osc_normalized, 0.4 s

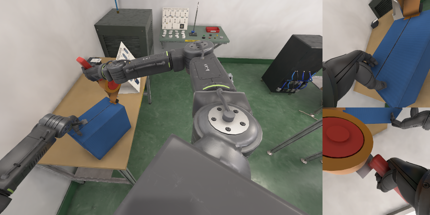R 662 -314 453, 93 -37 7, 35 80 -49, 0, tips 1 41 93, 17 31 74, 5 28 66, -7 23 67, -17 29 73. L 609 -105 242, 1 -1 -100, -91 41 -1, 53, tips 13 -6 105, 18 -71 105, 3 -74 105, -10 -74 102, -24 -75 92. Base. Head -55 50. Camera 96 -65 791, 37 -53 -77, -82 -57 0

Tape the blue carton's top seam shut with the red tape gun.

[-0.003, 0.139, -0.030, -0.131, -0.002, 0.013, 1.00, 0.000, 0.000, 0.000, 0.000, 0.000, 0.000, 0.000, 0.000, 0.000, 0.000, 0.000, 0.000, 0.000, 0.000, 0.000, 0.001, 0.000, -0.002, 0.000, 0.000, 0.000, -0.36, 0.000, 0.000, 0.000, 0.000, 0.000, 0.000, 0.000, 0.000, 0.000, 0.000, 0.000, 0.000, 0.000, 0.000, 0.000, 0.000, 0.000, 0.000, 0.000, 0.000]
